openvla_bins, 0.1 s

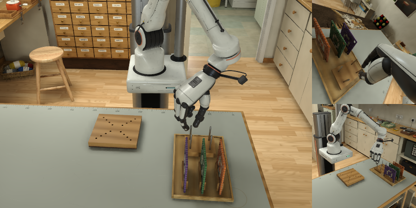R 127 75 1100, 0 83 56, -89 25 -37, 5, tips 22 47 175, 22 85 177, 9 62 104, -14 57 93, -30 55 84. Base. Camera 772, 1 -83 -56

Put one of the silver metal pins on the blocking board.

128 131 130 128 128 128 11 128 128 128 128 128 128 128 128 128 128 128 128 128 128 128 128 128 128
